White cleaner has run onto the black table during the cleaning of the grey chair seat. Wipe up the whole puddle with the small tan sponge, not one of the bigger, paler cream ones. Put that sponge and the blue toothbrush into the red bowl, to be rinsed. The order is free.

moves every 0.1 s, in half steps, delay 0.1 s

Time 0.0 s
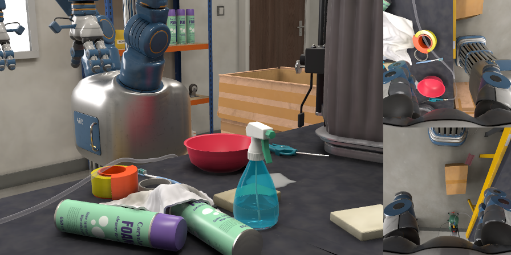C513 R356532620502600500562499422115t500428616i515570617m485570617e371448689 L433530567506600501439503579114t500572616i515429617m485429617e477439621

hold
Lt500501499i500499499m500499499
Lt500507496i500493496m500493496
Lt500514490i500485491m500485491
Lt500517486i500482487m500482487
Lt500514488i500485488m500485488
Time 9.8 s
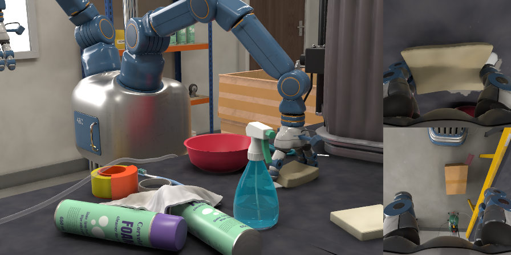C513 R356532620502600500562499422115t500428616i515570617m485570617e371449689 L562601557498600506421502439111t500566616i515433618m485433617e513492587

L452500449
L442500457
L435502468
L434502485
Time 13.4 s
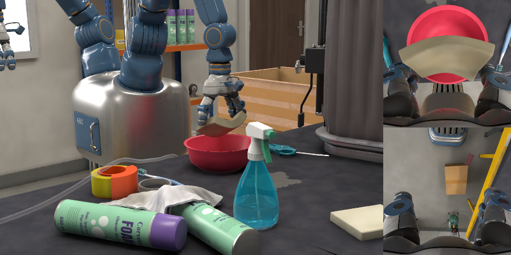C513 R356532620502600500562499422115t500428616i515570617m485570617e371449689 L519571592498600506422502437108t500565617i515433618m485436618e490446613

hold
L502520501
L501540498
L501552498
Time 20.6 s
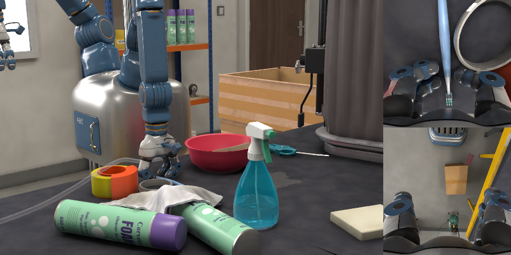C513 R356532620502600500562499422115t500428616i515570617m485570617e371448689 L476605564498600506428503430022t500523607i515478609m485478609e472474579

Lt500496501i500505500m500505500
hold
Li500505500m500505500
Lt500496501i500505500m500505500
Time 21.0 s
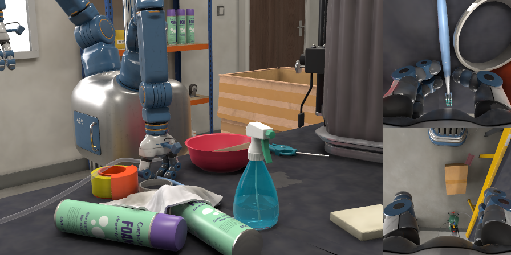C513 R356532620502600500562499422115t500428616i515570617m485570617e371448689 L476605564498600506428502430015t500520607i515482609m485482609e472474579

Lt500496501i500505500m500505500
Lt500496501i500506502m500506502
Lt500501501i500502501m500506503
L501504503i500500499m500507501
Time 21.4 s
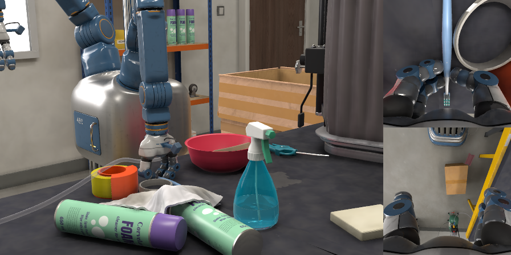C513 R356532620502600500562499422115t500428616i515570617m485570617e371448689 L476605564498600506428502430007t500516608i515486611m485487611e472474579

Lt500498498i500502497m500501497
Lt500495497i500504497m500501496
L497498501t500493496i500505497m500502496
L499486502
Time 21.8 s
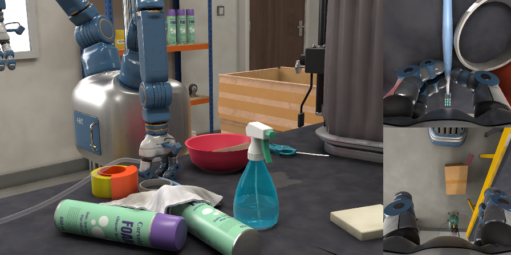C513 R356532620502600500562499422115t500428616i515570617m485570617e371448689 L476605564498600506428503430006t500516607i515487609m485488610e472474579

L505478496
L514474490t500496498i500506496
L524470480
L534468472
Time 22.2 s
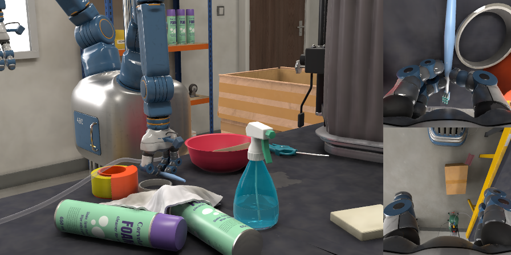C513 R356532620502600500562499422115t500428616i515570617m485570617e371448689 L478601562498600506428503430004t500514606i516486610m485488609e472470581

L535452477498498499500
L531432491
L532420509498500496500e511440554
L540420523494500494500i499504497e514438563
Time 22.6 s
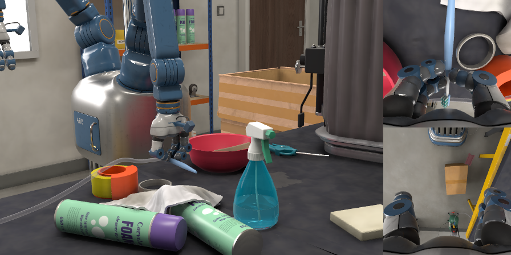C513 R356532620502600500562499422115t500428616i515570617m485570617e371448689 L486588559499600505429503430003t500514606i516488609m485489609e474463586

L553438540493500493500
L564464557492500490500
L573484567490500489500i500505497
L578494575489500488500
